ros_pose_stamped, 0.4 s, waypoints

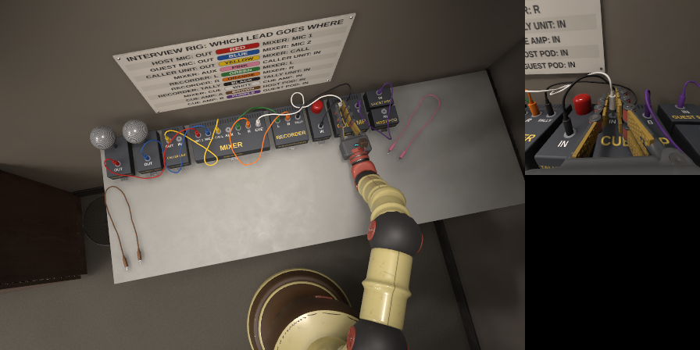R 846 7 92, 93 36 -7, 36 -93 0, 12. Base. Camera 327 219 1294, 21 3 -98, 11 -99 -1
pose: {position: {x: 0.8457, y: 0.0069, z: 0.0918}, orientation: {x: -0.718, y: -0.134, z: -0.672, w: 0.123}}
gripper: {position: 0.0123}
base: {forward: 0.0000, left: 0.0000, turn_left: 0.000}

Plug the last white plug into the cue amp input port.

pose: {position: {x: 0.8434, y: 0.0076, z: 0.0797}, orientation: {x: -0.721, y: -0.133, z: -0.669, w: 0.124}}
gripper: {position: 0.0002}
base: {forward: -0.0002, left: 0.0004, turn_left: 0.001}
